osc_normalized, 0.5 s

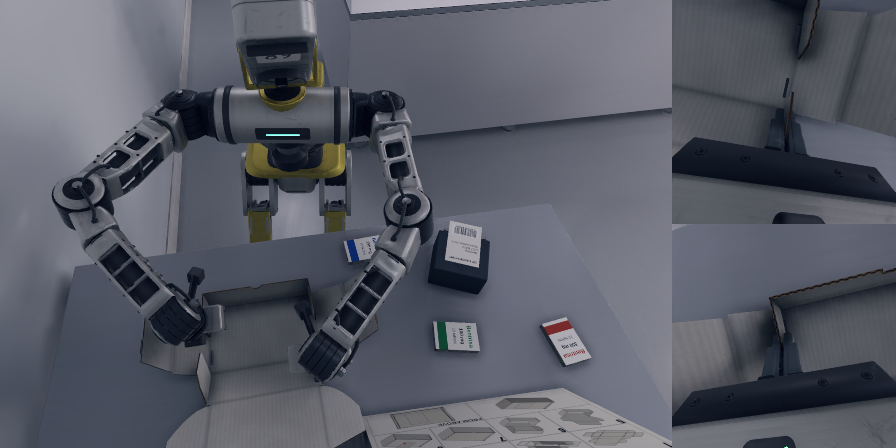R 453 -161 48, -36 -6 -93, -16 99 0, 2. L 521 78 44, -31 -5 -95, -16 99 0, 2. Base. Camera 787 101 887, -57 2 -82, 1 100 1

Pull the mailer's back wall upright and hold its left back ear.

[0.000, 0.000, 0.000, 0.000, 0.000, 0.000, 1.00, -0.076, -0.013, -0.001, 0.082, -0.480, -0.001, 1.00, 0.000, 0.000, 0.000]
